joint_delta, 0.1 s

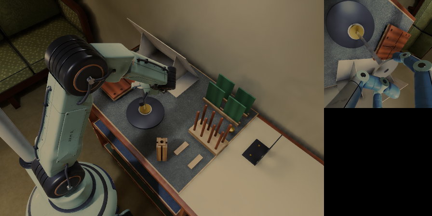R joints 2 18 117 52 49 -122, 451 130 1067, 10 59 -80, 11 79 60, 60, tips 0 28 102, 37 20 148, -38 20 148. Torso joints 322. Base. Camera 52 -391 1876, 39 40 -83, 72 -69 0

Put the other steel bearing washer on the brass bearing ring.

R503519507523488468485t500500500i495499500m505499500 B500500500
